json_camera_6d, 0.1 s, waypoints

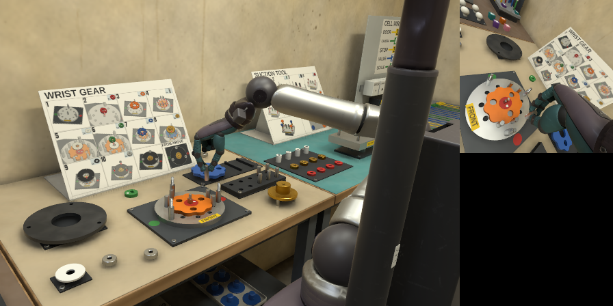R -58 33 1014, -10 93 35, -97 -17 19, 2, tips 15 38 124, 24 55 126, 6 55 125, -10 42 56, -22 41 51. Base. Camera 1338, 5 -94 -34
{"arm": {"position": [-0.058, 0.033, 1.014], "rotation": [-0.236, 0.323, -0.916, -0.967, -0.172, 0.188], "gripper": 0.002, "thumb": [0.015, 0.038, 0.124], "index": [0.024, 0.055, 0.126], "middle": [0.006, 0.055, 0.125], "ring": [-0.010, 0.042, 0.056], "little": [-0.022, 0.041, 0.051]}, "base": [0.000, 0.000, 0.000]}

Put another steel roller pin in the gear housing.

{"arm": {"position": [-0.117, 0.056, 0.949], "rotation": [-0.226, 0.322, -0.919, -0.969, -0.174, 0.178], "gripper": 0.001, "thumb": [0.017, 0.049, 0.120], "index": [0.022, 0.048, 0.123], "middle": [0.006, 0.051, 0.123], "ring": [-0.010, 0.041, 0.057], "little": [-0.021, 0.041, 0.051]}, "base": [0.000, 0.000, 0.000]}
